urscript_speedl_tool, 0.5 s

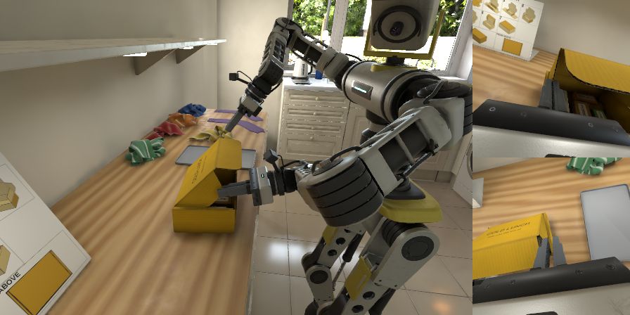R -14 273 869, -57 82 1, 3 1 100, 8. L -26 365 618, -98 21 0, 0 -1 100, 2. Base. Camera 487, 1 40 92, 100 -2 0

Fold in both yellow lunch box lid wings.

speedl(in_tool([0.081, -0.068, 0.044, 0.00, -0.52, -0.05]), a=5) # right
rq_move(223) # right
speedl(in_tool([0.000, 0.000, 0.000, 0.00, 0.00, 0.00]), a=5) # left
rq_move(254) # left
set_base([0.000, 0.000, 0.000])
